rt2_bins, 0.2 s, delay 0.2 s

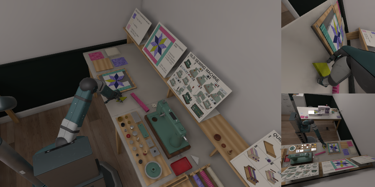R 450 -477 15, -14 -47 -87, 96 -28 0, 35, tips 15 12 124, 15 81 125, 6 43 75. Base. Camera -501 -124 1247, 57 -33 -75, -43 -90 7

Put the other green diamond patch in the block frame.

0 128 128 128 128 128 128 184 128 128 128 128 128 128 128 128 128 128 128 128
